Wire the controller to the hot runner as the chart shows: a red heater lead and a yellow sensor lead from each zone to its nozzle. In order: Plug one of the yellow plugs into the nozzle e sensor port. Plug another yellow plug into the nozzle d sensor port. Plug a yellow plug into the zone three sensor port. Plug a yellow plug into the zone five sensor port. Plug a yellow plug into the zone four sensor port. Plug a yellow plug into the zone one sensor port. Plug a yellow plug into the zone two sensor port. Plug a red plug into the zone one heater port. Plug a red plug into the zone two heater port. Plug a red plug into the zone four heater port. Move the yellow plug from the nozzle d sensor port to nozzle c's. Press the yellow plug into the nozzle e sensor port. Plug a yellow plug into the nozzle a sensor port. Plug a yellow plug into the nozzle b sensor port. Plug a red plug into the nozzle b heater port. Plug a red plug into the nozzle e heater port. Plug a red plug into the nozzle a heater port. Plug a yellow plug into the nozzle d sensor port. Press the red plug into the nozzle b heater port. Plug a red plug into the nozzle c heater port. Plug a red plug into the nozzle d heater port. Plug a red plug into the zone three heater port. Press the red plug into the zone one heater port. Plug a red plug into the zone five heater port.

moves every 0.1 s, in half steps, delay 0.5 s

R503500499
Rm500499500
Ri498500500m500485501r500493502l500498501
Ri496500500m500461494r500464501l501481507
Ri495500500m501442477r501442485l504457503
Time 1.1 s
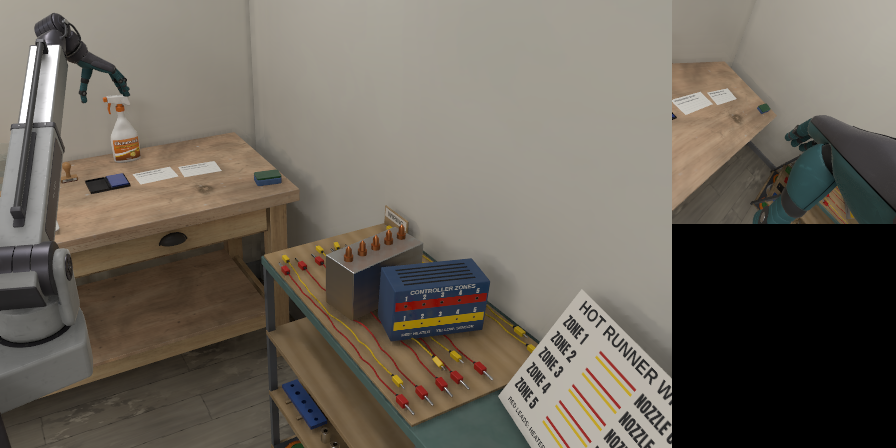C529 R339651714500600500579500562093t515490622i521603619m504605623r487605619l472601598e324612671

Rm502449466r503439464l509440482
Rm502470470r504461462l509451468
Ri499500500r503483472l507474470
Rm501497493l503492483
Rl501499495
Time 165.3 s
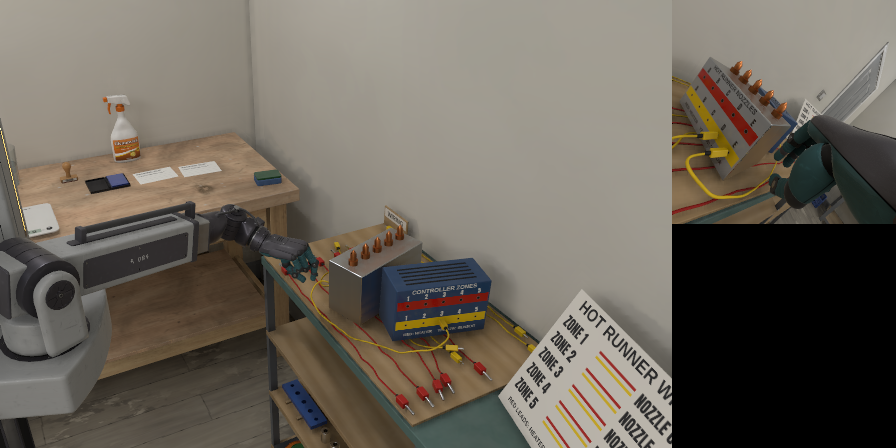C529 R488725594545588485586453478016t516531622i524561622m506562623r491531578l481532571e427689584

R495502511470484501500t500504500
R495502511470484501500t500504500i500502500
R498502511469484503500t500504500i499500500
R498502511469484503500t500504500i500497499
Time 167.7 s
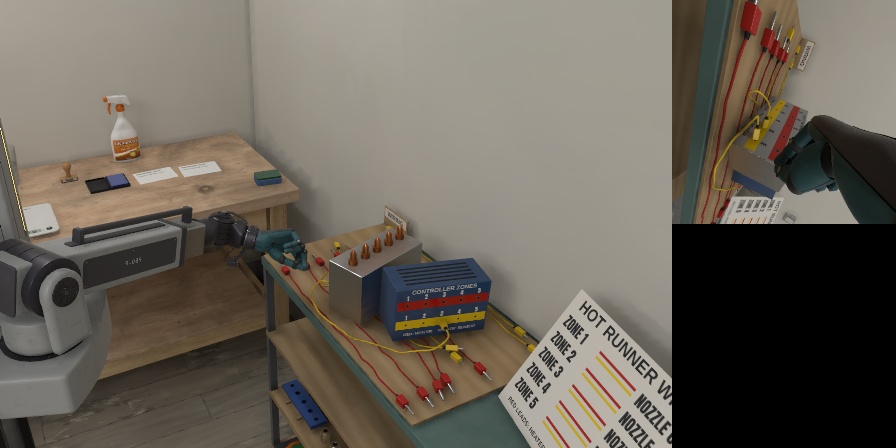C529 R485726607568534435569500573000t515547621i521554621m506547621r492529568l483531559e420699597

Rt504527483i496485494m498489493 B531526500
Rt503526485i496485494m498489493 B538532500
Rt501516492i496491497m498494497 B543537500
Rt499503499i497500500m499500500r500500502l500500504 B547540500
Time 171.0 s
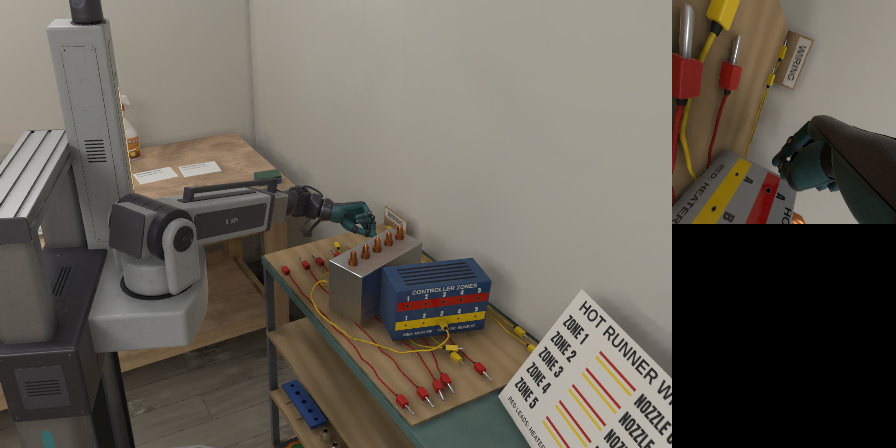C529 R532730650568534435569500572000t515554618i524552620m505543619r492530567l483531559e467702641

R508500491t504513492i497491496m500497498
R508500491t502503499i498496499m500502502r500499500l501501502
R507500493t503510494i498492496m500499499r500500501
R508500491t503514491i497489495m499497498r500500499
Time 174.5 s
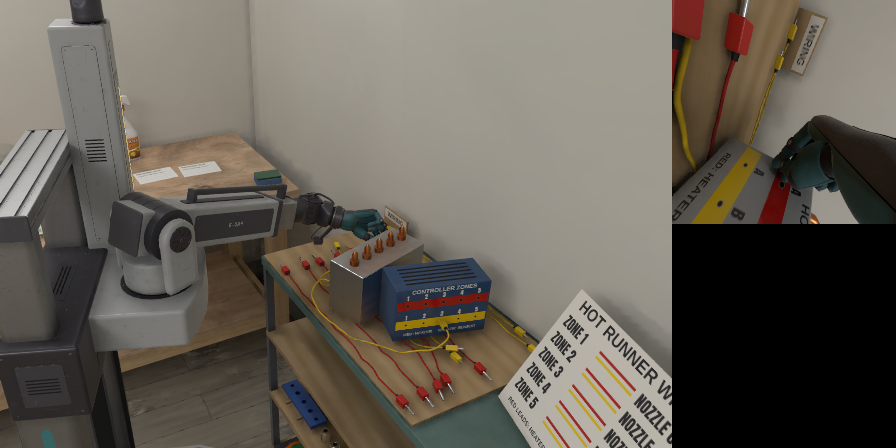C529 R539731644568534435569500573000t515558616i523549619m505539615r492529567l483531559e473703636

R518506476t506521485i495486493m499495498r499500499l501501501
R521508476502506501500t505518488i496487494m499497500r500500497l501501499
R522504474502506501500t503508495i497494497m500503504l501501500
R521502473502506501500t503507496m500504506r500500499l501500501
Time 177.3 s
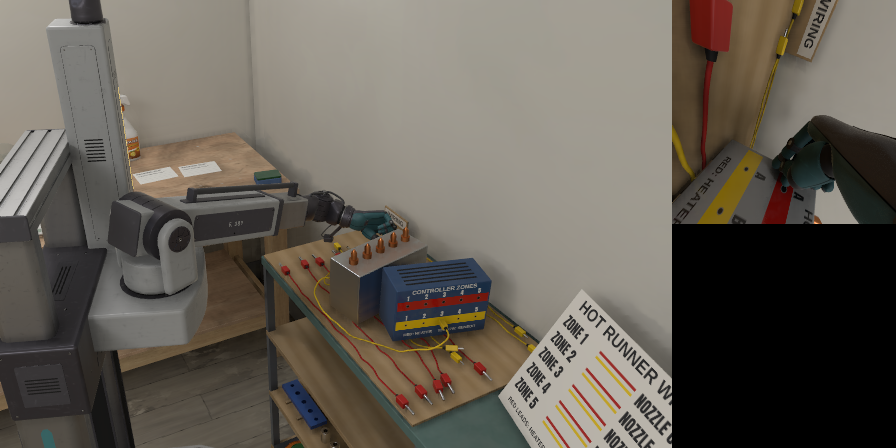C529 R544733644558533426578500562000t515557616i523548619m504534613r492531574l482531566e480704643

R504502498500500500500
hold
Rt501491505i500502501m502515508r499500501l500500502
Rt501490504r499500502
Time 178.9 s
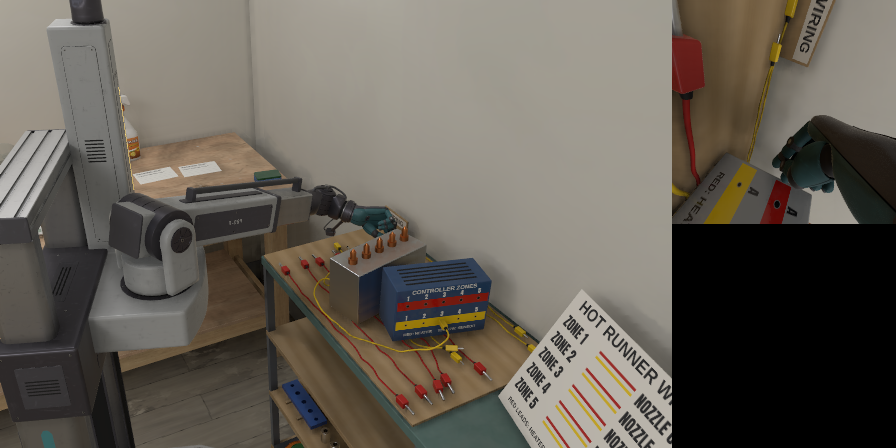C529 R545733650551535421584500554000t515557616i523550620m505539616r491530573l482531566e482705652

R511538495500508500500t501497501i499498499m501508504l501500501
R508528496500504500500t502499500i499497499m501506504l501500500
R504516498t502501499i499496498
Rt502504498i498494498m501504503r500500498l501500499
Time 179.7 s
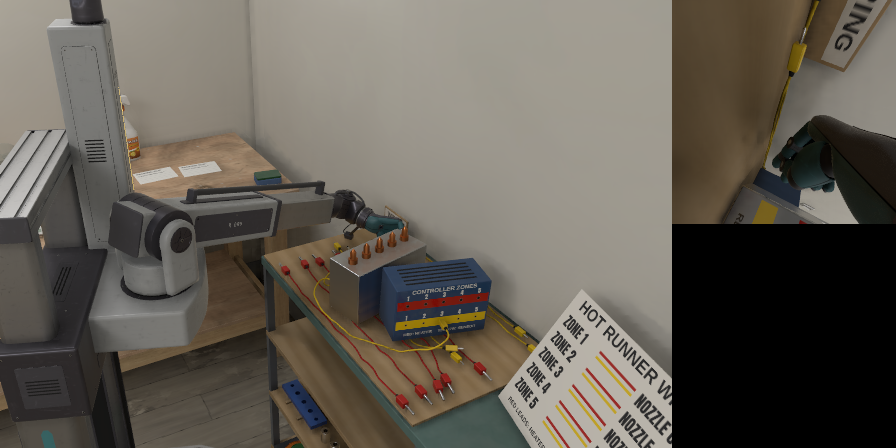C529 R551745654529535411595500532000t515557616i523550620m505539616r492530573l482531565e496716669

Rt501495503r500500501l501500502
R500500500t501500500i499497499m501506504
Rt501498501i499497499m501507504r500500499l501500501
Rt501494503i499499500m501509505r500500499
Rt500492503i499501500m501510505r499500500l500501501
Rt500493503i499500500m501509505r499500501l500501502
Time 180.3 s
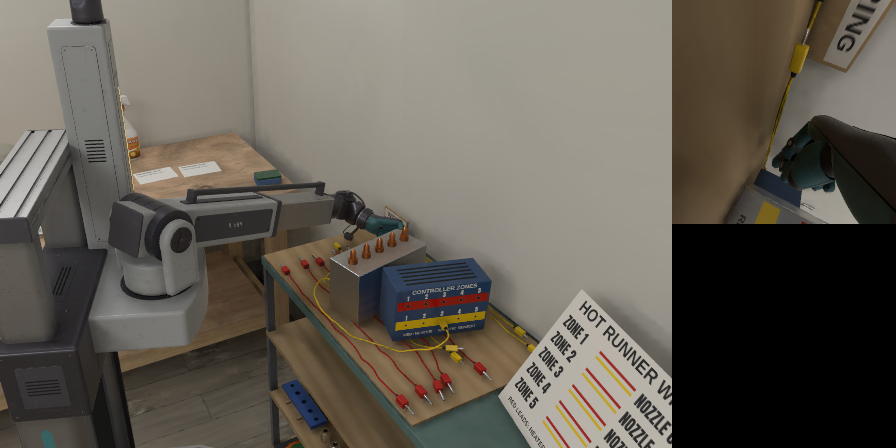C529 R551745654530535411595500532000t515556617i524550620m505539616r492530572l482531565e496717669

Rt501500500i499496499m501506504
Rt503508495i498492496m500502501r500500498l501500499
Rt502504498i498494498m500504503r500499496l501500498
Rt501494503i499500500m501509505r500499497
Rt501497502i499498500m501507505r500500499l501500500
Rt502501499i498496498m501505503
Rt501500500m501505504r500500499
Rt501495502i499498499m501507504r500500499
Rt503508495i498492497m500501501
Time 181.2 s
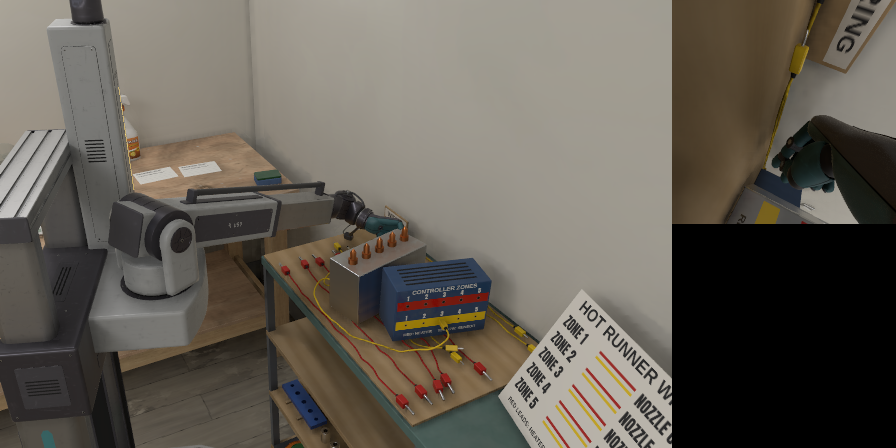C529 R551745654530535411595500532000t515557616i524549619m505539616r491530572l482531565e496717669

Rt503509494m500501500r500500498l501500499
Rt501499500i499497499m501506503
Rt500488505i499502501m501512506r500500501l501501501
Rt500491504i499501500m501510506r500500503l501501503
Rt501500501i498497499m501505504r500500502
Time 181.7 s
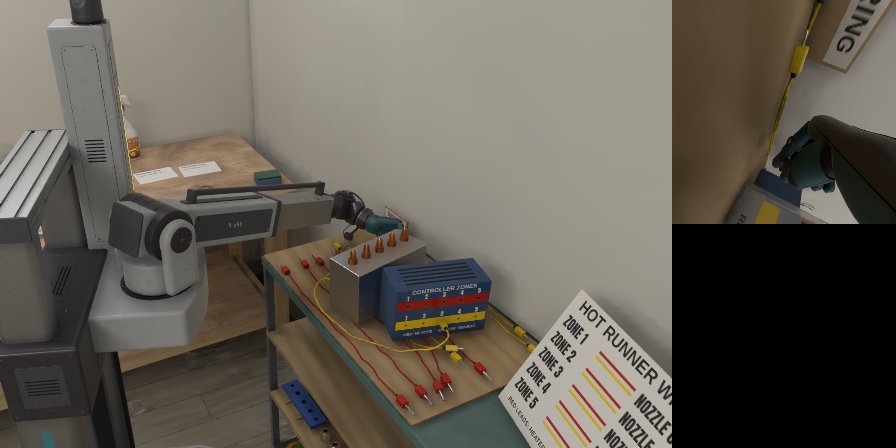C529 R551745654530535411595500532000t515557617i523550619m505540617r492530572l482531565e496717669

Rt503509494i497491496m500500501r500500499l501500501
Rt502507496i498493497m500501501r500500497l501500498
Rt501498500i499497499m501506503
Rt501500500i499497499m501506503l501500499
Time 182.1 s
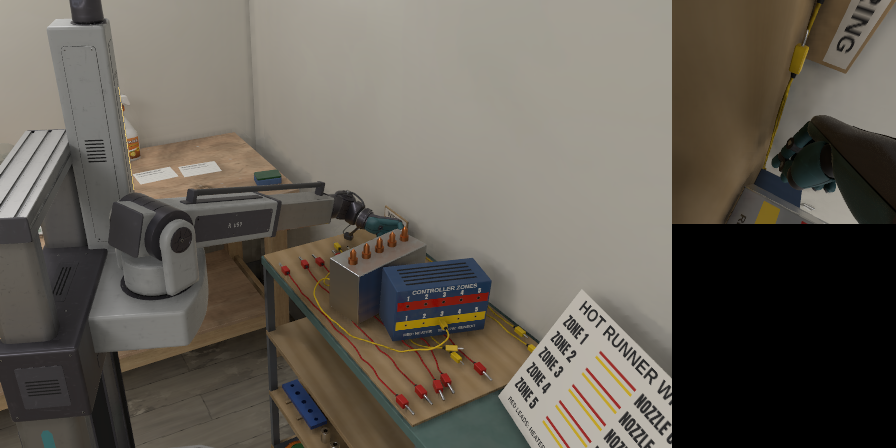C529 R551745654530535411595500532000t515556617i524550620m505540617r492530571l482531564e496717669

Rt501498501i499498499m501506503l500500501
Rt501500500i498496499
Rt501498501i498497499
Rt501503498i498495498m500504502
Rt502505497i498494497m500503502l501500500
Rt502507496i498493497m500502502r500500498
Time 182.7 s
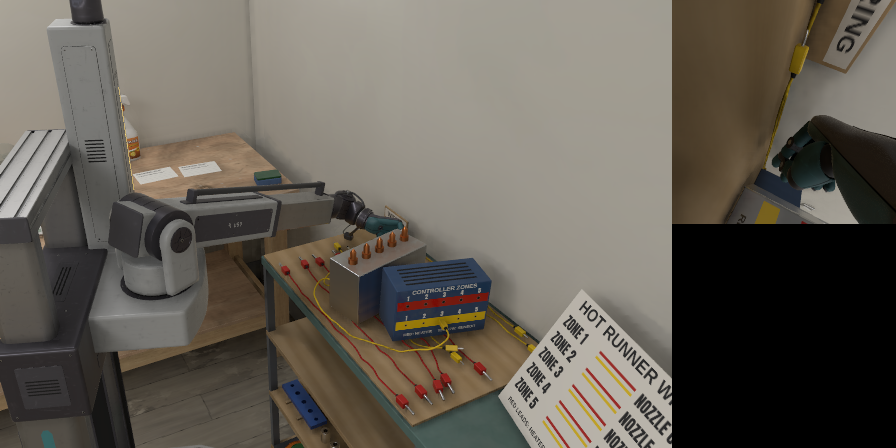C529 R551745654530535411595500532000t515556617i524550620m505540617r492530572l483531564e496717669

Rt503510493i497491496m500500501r500500497l501500499
Rt503509494l501500499
Rt502506496i498493497m500502501l501500499
Rt503509494i497492496m500501500
Rt503506496i498493497m500502501r499499498
Rt502507496
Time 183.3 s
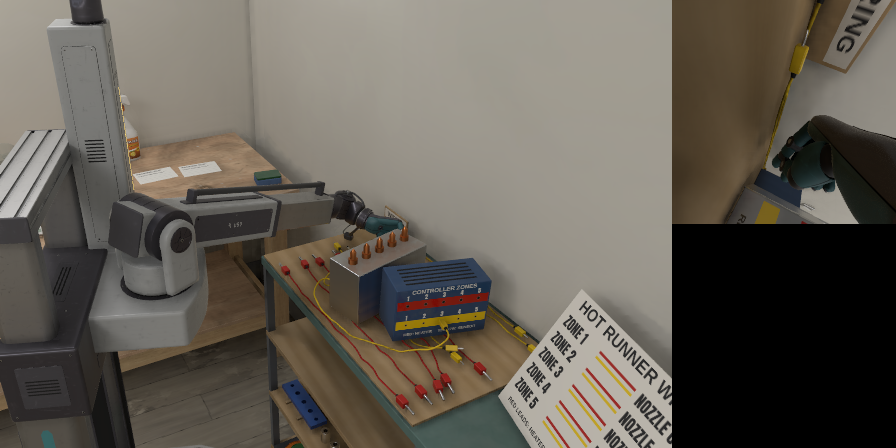C529 R551745654530535411595500532000t515557616i524550619m505540617r492530571l483531564e496717669

Rt505519486i496486493m499495497r500500497l501500499
Rt501500500i498497499m501505503r500500498
Rt501497502i498498500m501506504r500500499l501500501
Rt502507496i498493497m500502501r500500501
Rt502505497i498494497m500502501
Rt501501499i498496498m500504502
Rt501499500i498497499m501505503r499500500l500501502
Rt504512492i497490496m500498499r499500499l500501501
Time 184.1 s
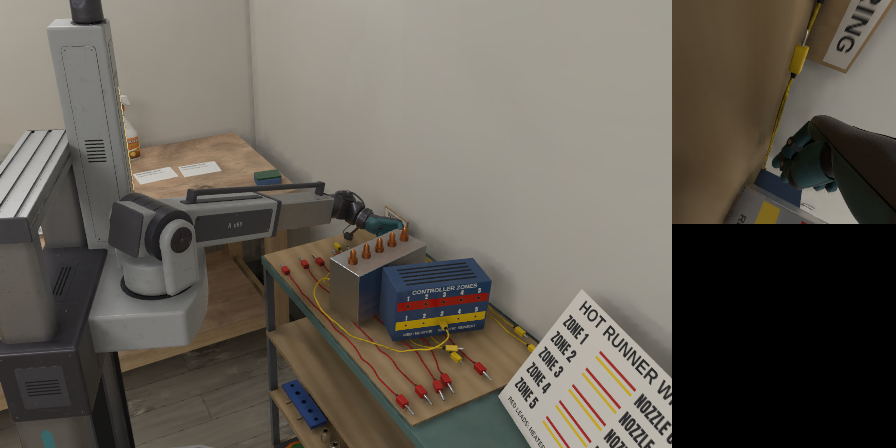C529 R551745654530535411595500532000t515557616i523550620m505540617r492530568l483531561e496717669

Rt505520486i496485493m499494496r500500497l501500499
Rt502504498i498494498m500503502
Rt500492504i499501501m501509506r500500499l501500501
Rt502502499i498495498m500504503r499500501
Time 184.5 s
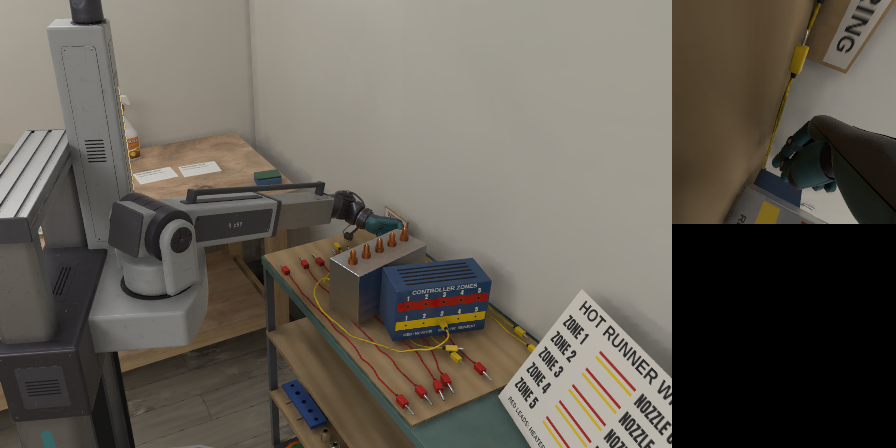C529 R551745654530535411595500532000t515558616i524549619m505540616r492530570l483531562e496717669

Rt501500500i498497499m501505503
Rt502501499i498495498m500503502l501500502
Rt502506496i498493497m500501501
Rt503508495i498492496r500500499l501500501
Rm500501500r500500498l501500500
Rt502505497i498494497m500502501
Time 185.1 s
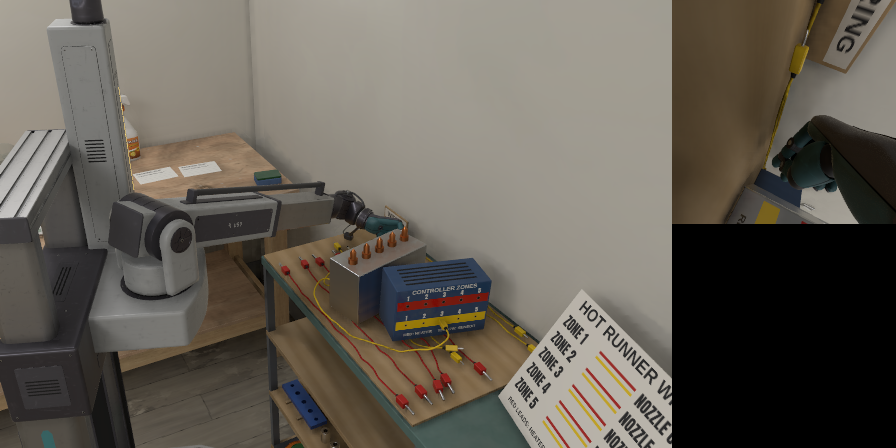C529 R551745654530535411595500532000t515557616i523550620m505540617r492530570l483531563e496717669

Rt502503499i498496499m500503502
Rt502505497i498494498m500501501
Ri498494498m500502501
Rt501495502i499498499m501506503r500500499l501501501
Rt500488505i499502501m501510506r500500502l500501503
Rt500493503i499500500m501507505r500501503l500501504
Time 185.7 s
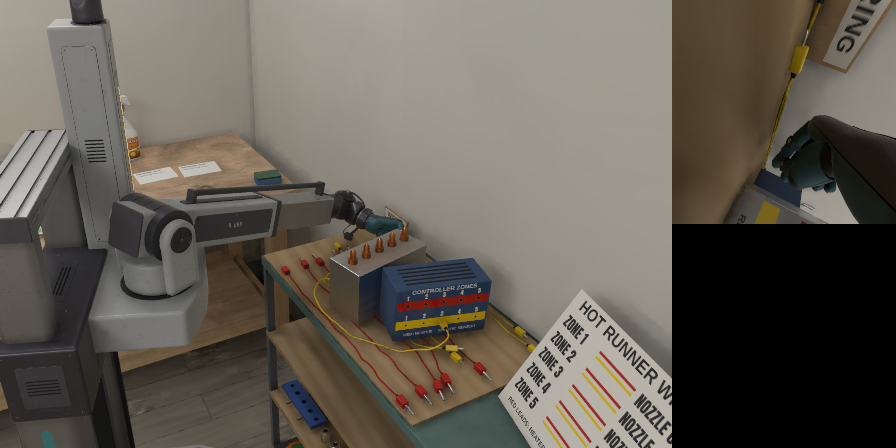C529 R551745654530535411595500532000t515558616i524549619m505540617r492530570l483531563e496717669

Rt501501499i498496498m500503502
Rt502503498i498494498m500502501r500500499l501500501
Rt502504498l501500499
Rt503510494i497491496m500499499r500499496l501500498
Rt502504498i498494498m500502502l501500498
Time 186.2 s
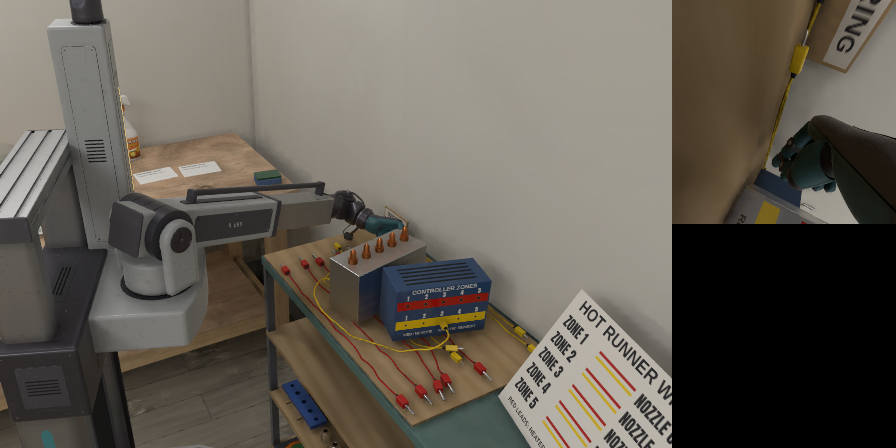C529 R551745654530535411595500532000t515556617i524550620m505541617r492530571l482531563e496717669

Rt502502499i498495498m500504502l501500499
Rm500504502
Rt501499501i498497499m501505503l501500501
Rt502504498i498494498m500502502
Rt502505497m500501501
Rt502502498i498495498m500503501
Rt501496501i499498499m501506503r499500500
Rt502502499i498495498m500503502
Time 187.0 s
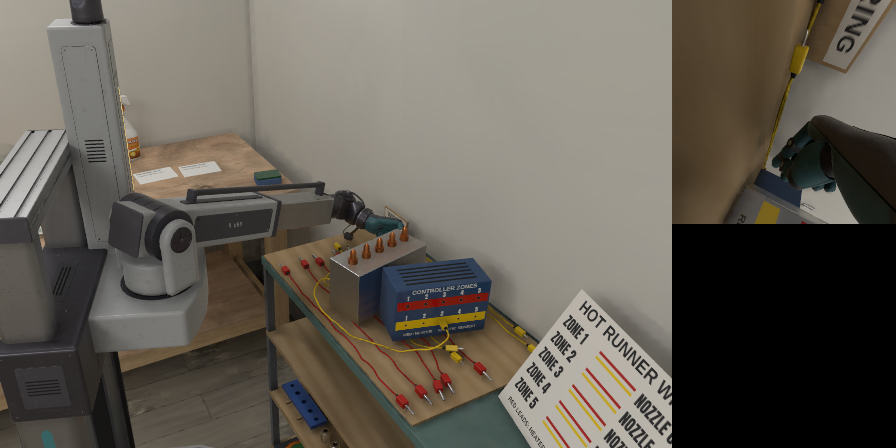C529 R551745654530535411595500532000t515557617i523550620m505541617r492530571l483531563e496717669

Rt504515490i497488495m500496498r500500499l501500500
Rt503513493i497490496m500498499r500500497l501500499
Rt507526479i496481490m499491493r500500496l501500498
R501490498503502499500t508522483i498482491m500492495r500500497
R500468500507506497500t503501497i499500500m500508502r500500502l500501502
R497442501511508495500t500469507i502522504m501530507r500500505l500500503
R496418499516512491500t501455508i502535504m501542507r499500506l500501508
R495412497519516489500t500455508m501538507r499500505
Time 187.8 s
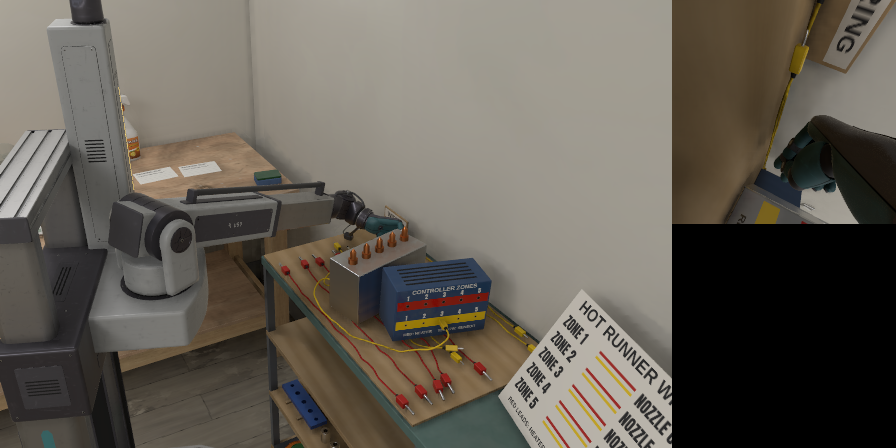C529 R551745654530535411595500532000t513558616i520550620m505540617r492530571l483531563e496717669

R499420494519516489500t500455509i502526503m501534508r500501503l500502505
R503428492521516487500t499471502i499514499m501523503r500501502l500501502
R504434491523518487500i499505499r500501501l500501502
R506436487525520485500
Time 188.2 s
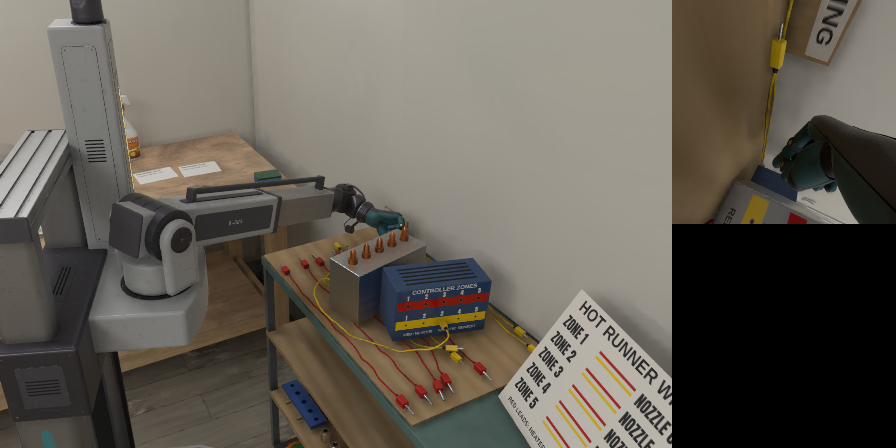C529 R551741655528537411596498529000t515558615i523550620m505541616r492529570l482531563e496710670

R510440482525520485500
R513442477525520485500
R517444475523520487500
R518448474525520488500
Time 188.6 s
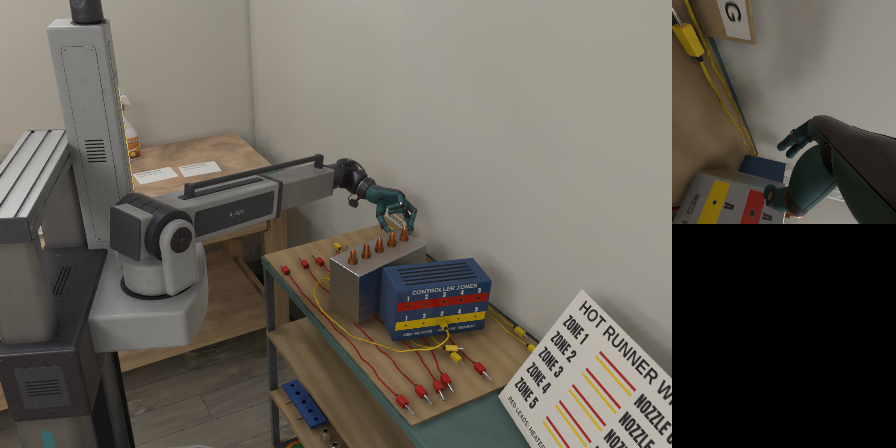C529 R549721654521550416598485515052t515514623i525581624m506580623r492530577l482532569e497693670

R519452472526518486500
R519458469525518485500
R520464467525520485500
R521472466525520485500
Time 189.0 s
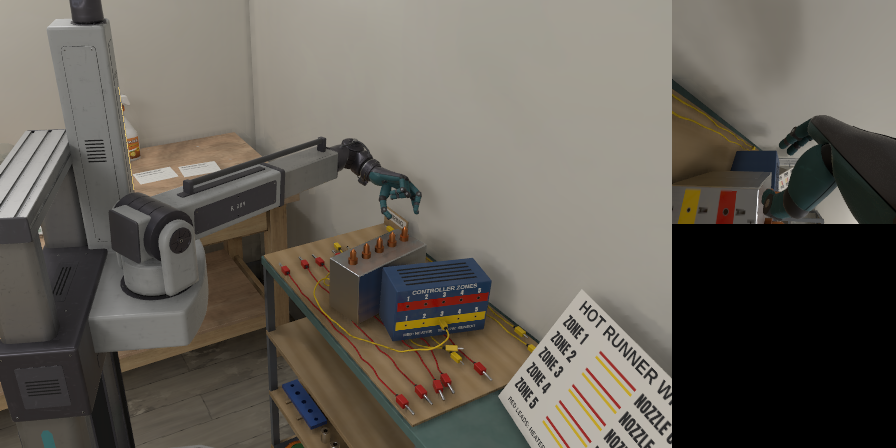C529 R551708651515564424596473497059t515510622i524585623m506585623r491531578l482532570e500679668

R521480466523520487500
R521486466525520488500
R519492465526518486500
R519498462525518485500
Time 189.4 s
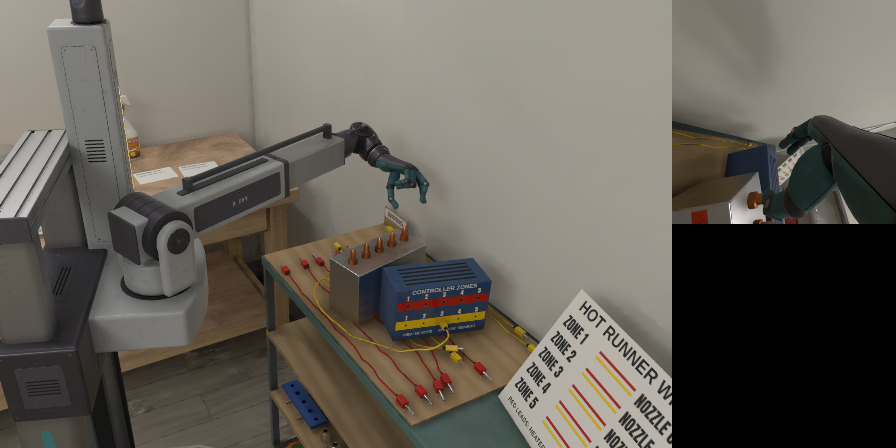C529 R554699646512575435592467479060t515510622i524585623m506585623r491531578l482532570e505668662

R521502459525520485500
R523502455526520486500
R523502452526518486500
R524502451525520485500
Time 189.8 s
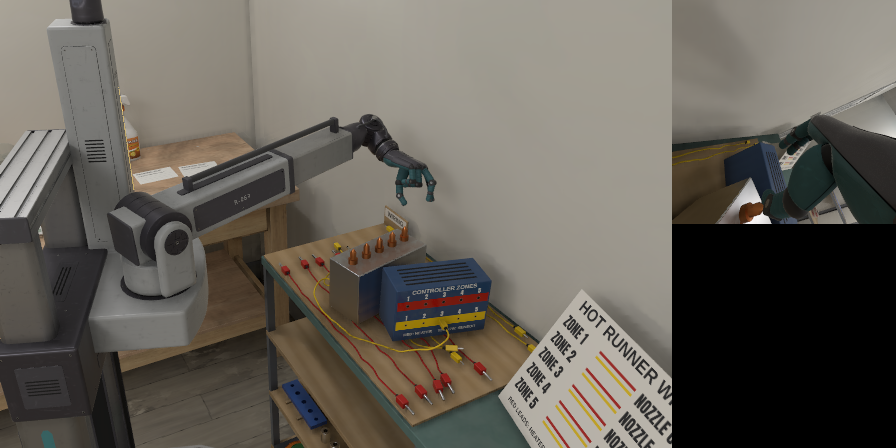C529 R558694639512586450582463456060t515510622i524585623m506585623r491531578l482532570e510661655

R525504449525520485500
R526506447525518488500
R527508446525518488500
R528508444525520485500
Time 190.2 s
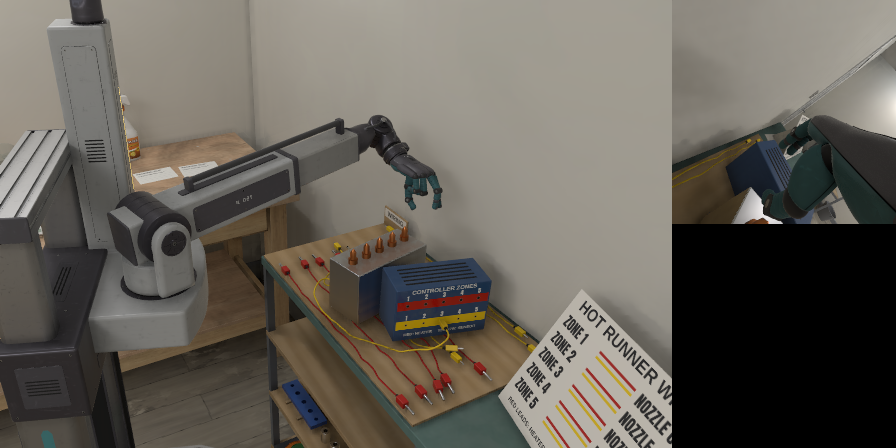C529 R563694631516593466570465438060t515510622i524585623m506585623r491531578l482532570e514659646

R529510443525520485500
R529512443525518485500
R530516441523518487500
R533524438525518488500
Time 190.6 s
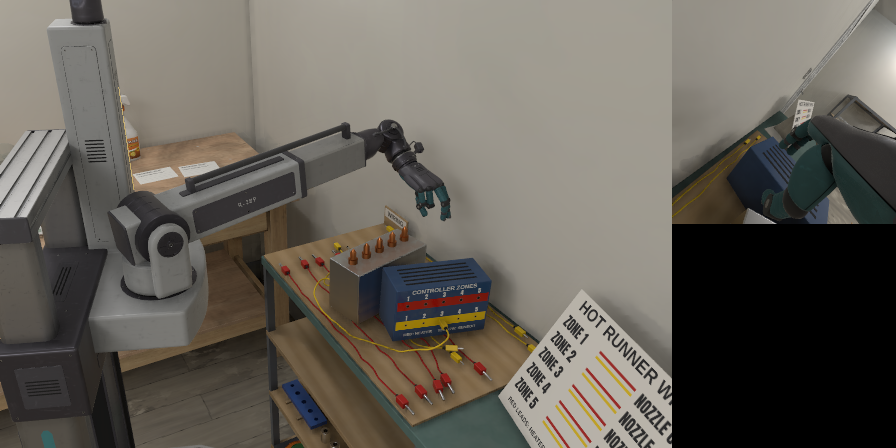C529 R567695622521596480558471424060t515510622i524585623m506585623r491531578l482532570e518657634

R536540433525518488500
R535548437521516487500
R527542453514512490500
R519528469511508495500
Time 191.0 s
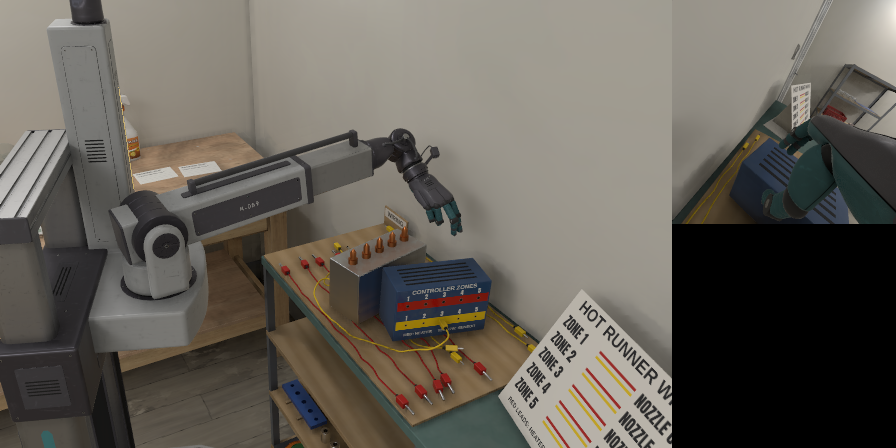C529 R574698609531595496542483411060t515510622i524585623m506585623r491531578l482532570e523658621

R508512484504504498500
hold
R500500500500500500500
hold
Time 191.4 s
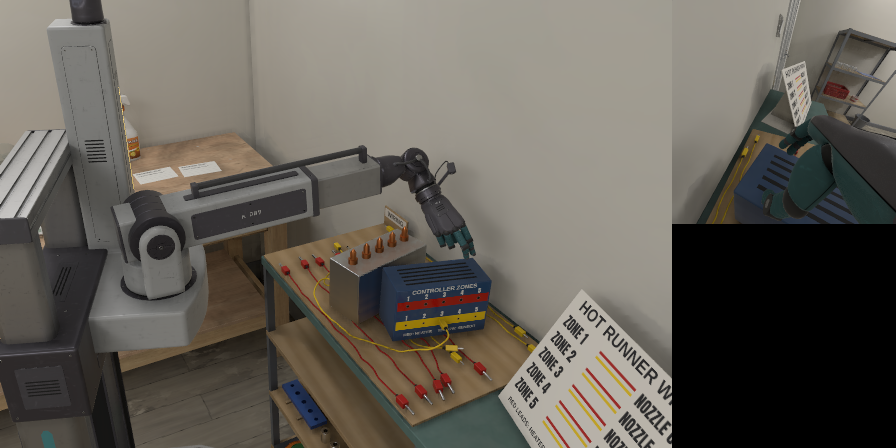C529 R582705596540591508528496404060t515510622i524585623m506585623r491531578l482532570e528663607

Rt500499500i500502500
Rt499490501i500512497m500507499r499502504l500500501
Rt497473499i499529490m499521496r497516523l499504511
Rt498462491i498538481m499532490r495552537l492529530
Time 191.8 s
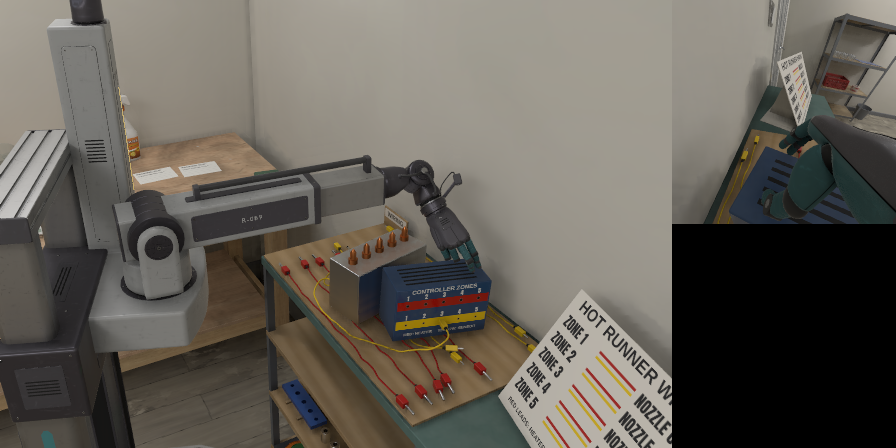C529 R584709592543590511524500403060t515510622i524585623m506585623r491531578l482532570e530667603

Rt500465484i497532480m498535485r494585523l487568525
Rt500478485r496578502l488580501
Rt501491491i499508493m499514491r502548488l493560482
Rt501496495i500503497m499508494l499528480
Rr502511493l501510489
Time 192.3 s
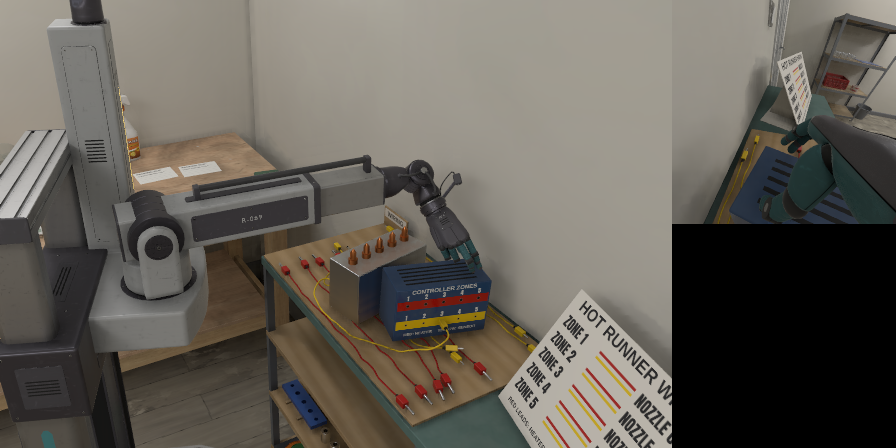C529 R584709592543590511524500403081t514499623i524598620m506593622r491534585l482533573e530666603

R503502499t501501500i500495504m500496504r500502500l502500500
R506506499t500504502i500494505m500495505r500499503
R506510499i500494505m500494505r500496504
R506510499t500505503i500496504r500497503
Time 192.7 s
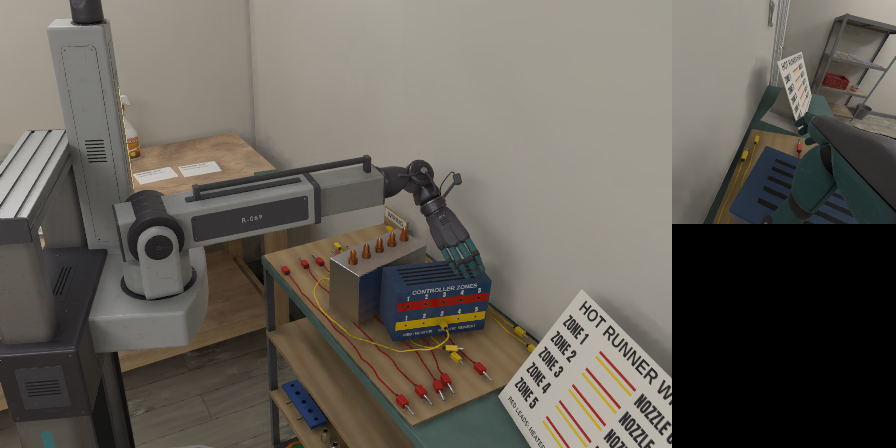C529 R584709592543590511525500403093t513464607i521629600m504627607r485621607l468612590e530666603

R507510500t500502502i500499501m500498501
R507510500t500511507i500495503m500495502
R506510499t500502502i500499501m500499501r500499500
R506510499t500506504i500496503m500498501
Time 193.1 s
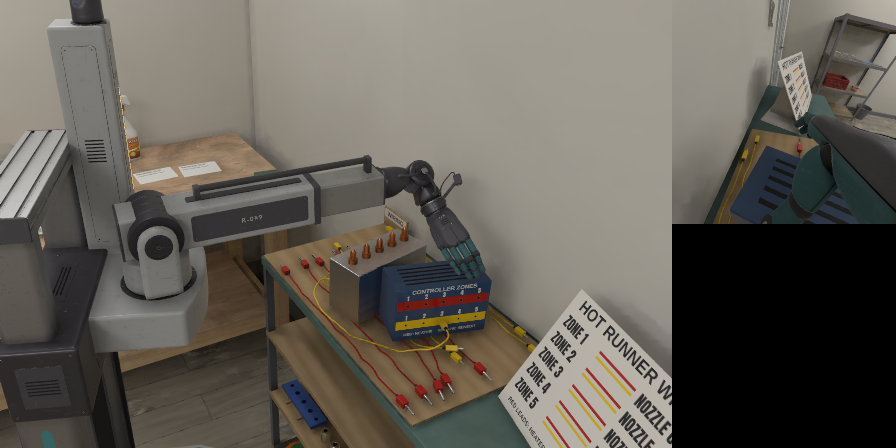C529 R585709592543590511525500403093t515464606i521628601m504629606r487629603l469620582e530667603

R507510500t500497498i500501500m500502500
R507510500i500501499
R506510499
R506508499
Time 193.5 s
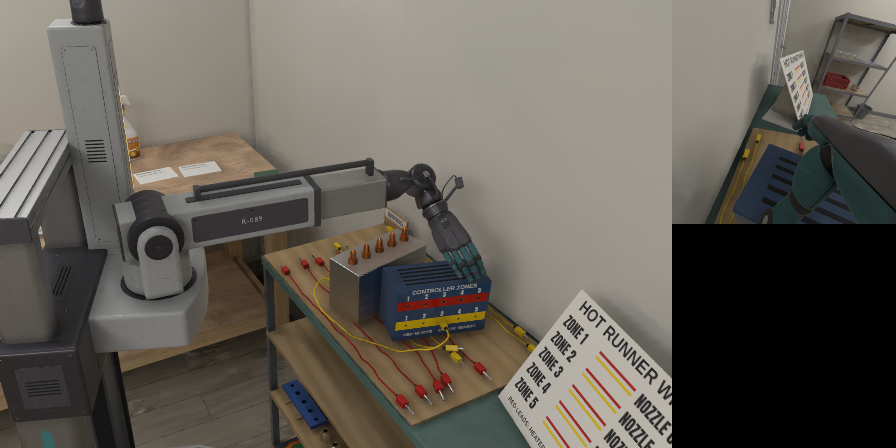C529 R586712593543590511525500403093t515470610i521623606m504624610r487625607l470618584e531669604

R507508500
R507510500
R507510500
R506510499
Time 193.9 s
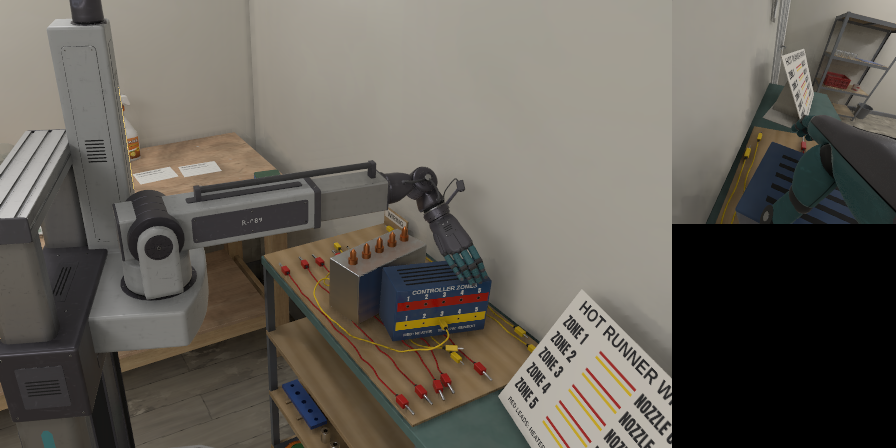C529 R587714593543590511525500403093t515472611i521621607m504624611r487624606l470618584e532671604

R506510499
R506510499
R507510500
R507510500
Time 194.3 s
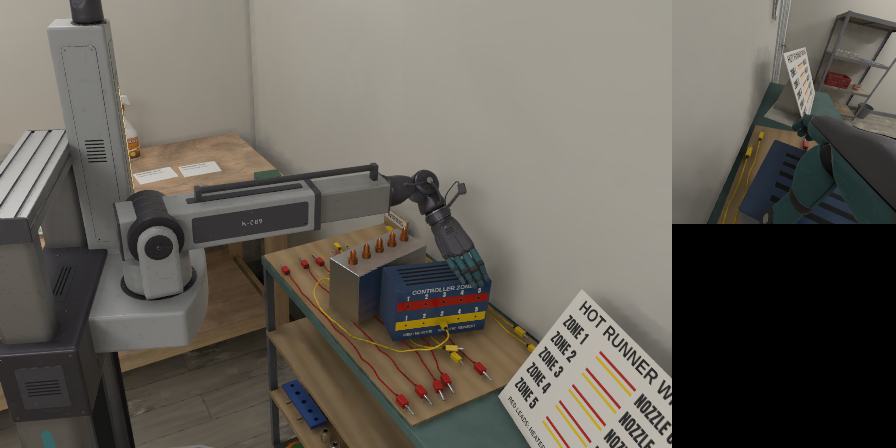C529 R588716593543590511525500403093t515471610i521622606m504624611r487624606l470618584e534673604

R506510499
R506510499
R507510500
R506508499
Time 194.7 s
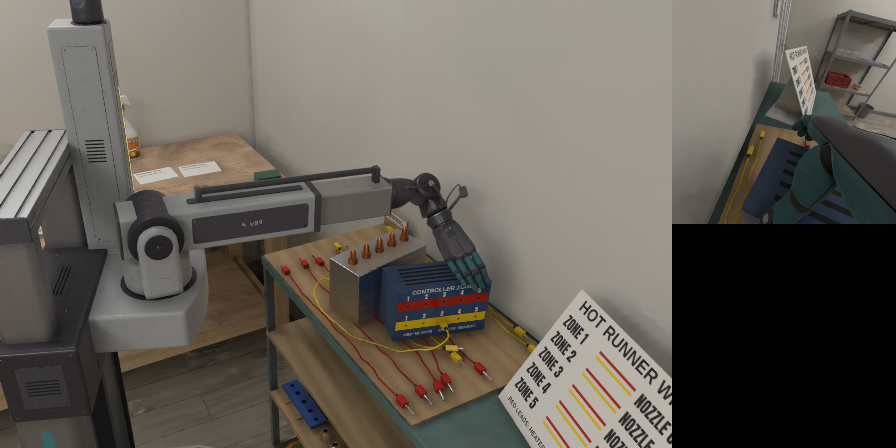C529 R589718593543590511525500403093t515471610i521622606m504624611r487624606l470618584e535674605

R504504498
hold
Rt500501500
hold
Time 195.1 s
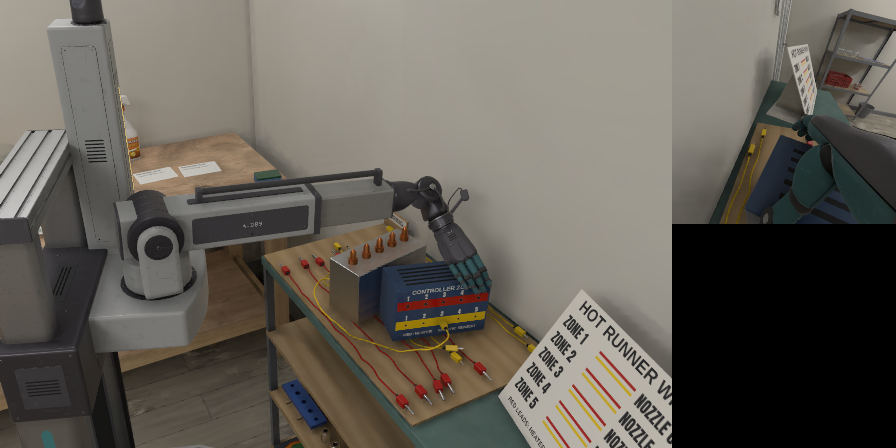C529 R590721594543590511525500403093t515471610i521622606m504624611r487624606l470618584e536676605

Rt501503504i500498502m500496503r500499501l501497503
Rt500505505i500496503m500494504r500497503l502495505
Rt500504505i500496504m500494504r500496503
Rt500506504i500495504m500494504r500496504l501497503
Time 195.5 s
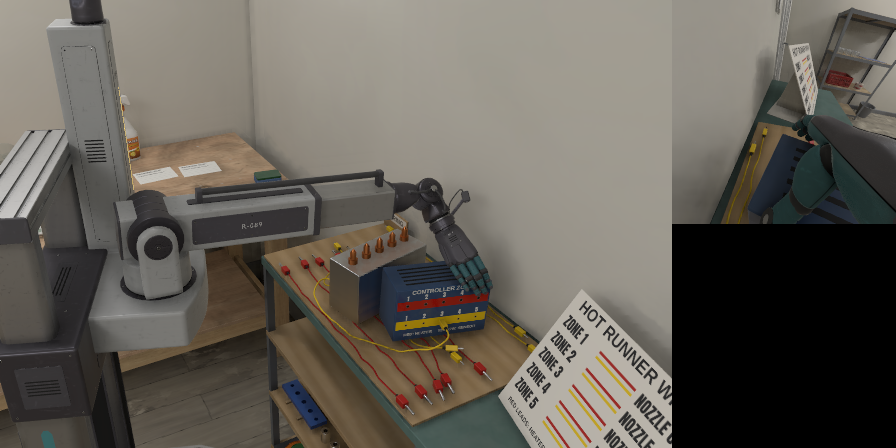C529 R591722594543590511525500403093t515470609i521622606m504624611r487624606l470618584e536677605

Ri500495504m500495504r500495504l500501499
Rt500505502i500494504m500495503
Ri500494504m500495504r500494504
Rt499497498i500494503m500495503r500494504
Ri500494503m500495503r500494504
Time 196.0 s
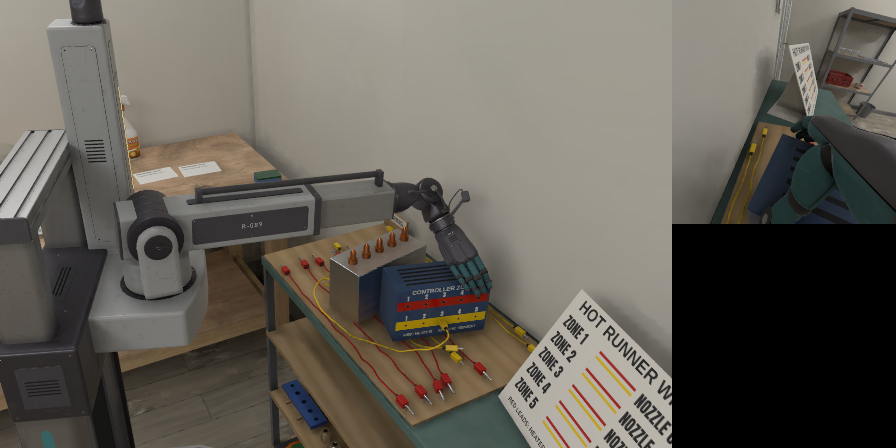C529 R591721594543590511525500403093t515472613i521618610m504618615r487621609l471614588e536677605

Ri500495503m500494503r500500499
Rm500495502r500500499
Ri501500500m500495501l500501499
Rt501499499i500499500m500499500r500501500
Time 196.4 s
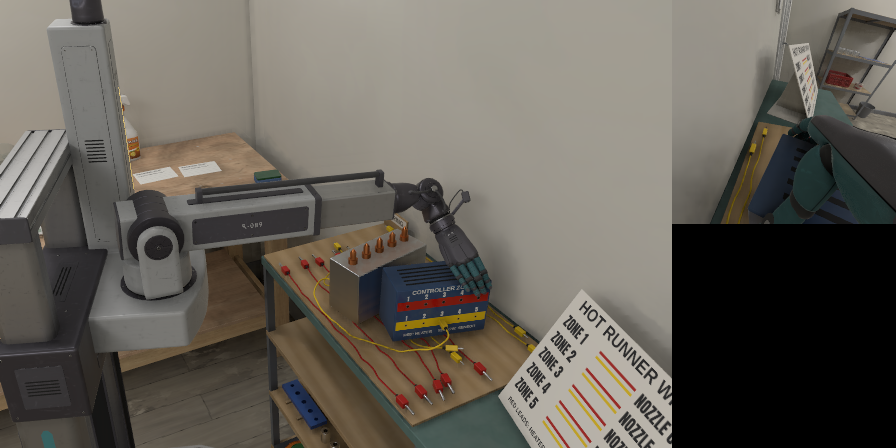C529 R591722594543590511525500403093t515477616i521611615m504612619r488616614l471615587e536677605

Rt501514506i500491503m500496501r500499500
Rt502530510i499482505m500490502r500497501l500500501
Rt503546509i499474506m500485502r500494503l500499501
Rt503542506i499474504m500485501r500497501
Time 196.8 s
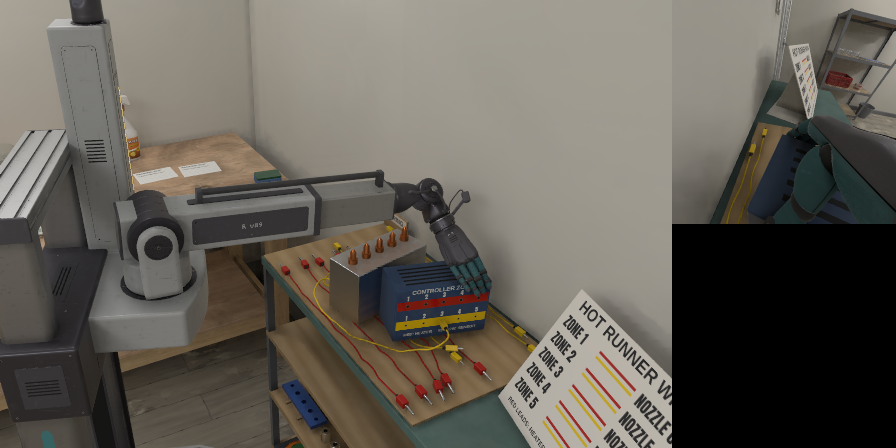C529 R591722593543590511525500403093t514474614i521608617m504606622r488615614l471615587e536677605

R500500500t503544504i499470506m500481501r500497501l500498501
R500496500r500496502l500499501
R498494499t502541503i499469506r500497501
R498494499m500481501l500501499
R498492499r500497501l500500501
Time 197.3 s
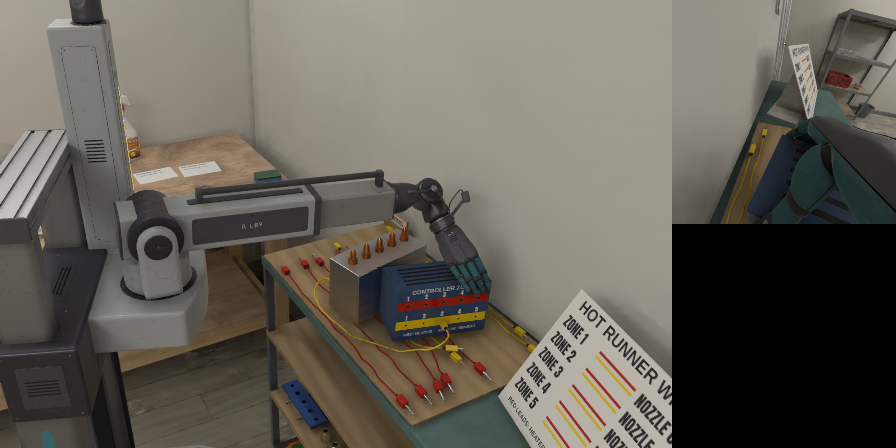C529 R591722593543590511525500403093t515484619i521606618m504605623r488612615l471615587e536677605

R496490499r500499501
R496490499
R496490499l500499501
Rt503541503r500496502l501498502
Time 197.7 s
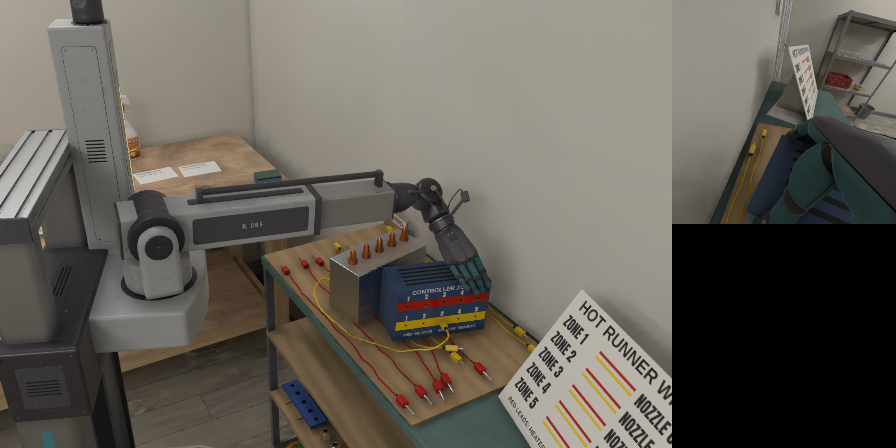C529 R591721593543590510525499403093t515485619i522606618m504604623r488611615l471614588e536677605

R498490499
hold
R497490501
hold
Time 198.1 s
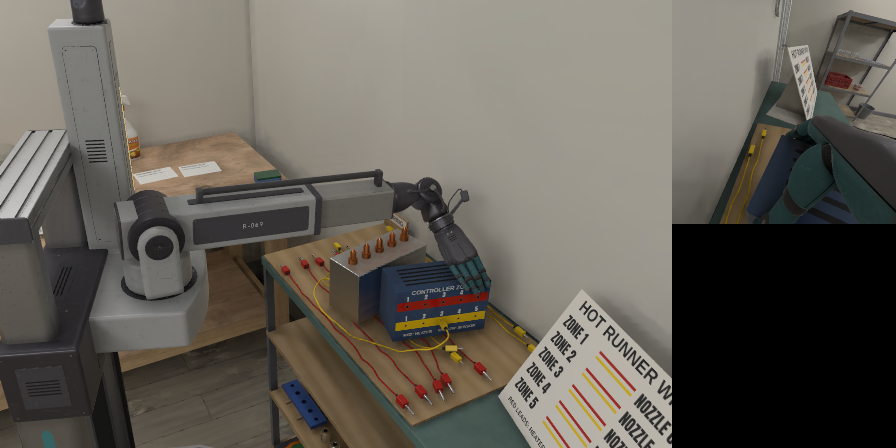C529 R590721593543590510525499403093t515485619i522606618m504603623r488612615l471614589e535677605

Rm501483501l499499501
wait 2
R497488501
hold
R494486501
R494484501
R494484501
R493482500t503541503l500498501
hold
Rt503544503i499472505m500485501r500496502
Rl500498502
Rm500484501l500497503
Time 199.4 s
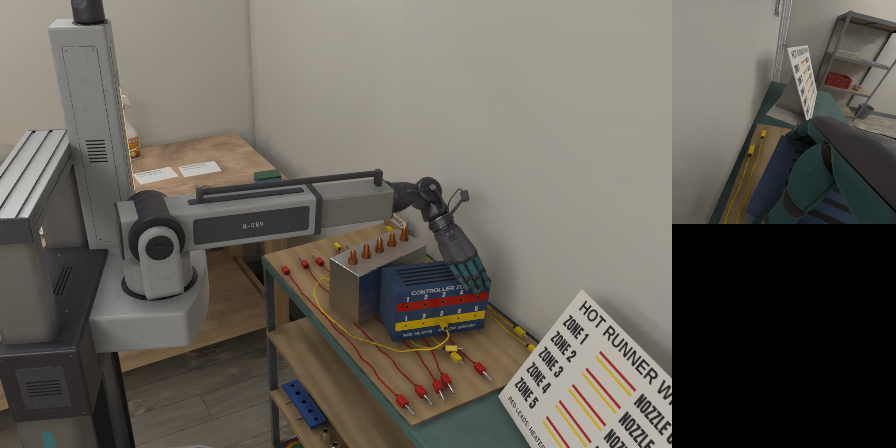C529 R590721593543590510525499403093t515485619i521605619m504603623r487611616l471612591e535676605

Rt503544502i499472505r500494502
hold
Rl500498501
R496484499
hold
Rt503544502r501496502l500498502
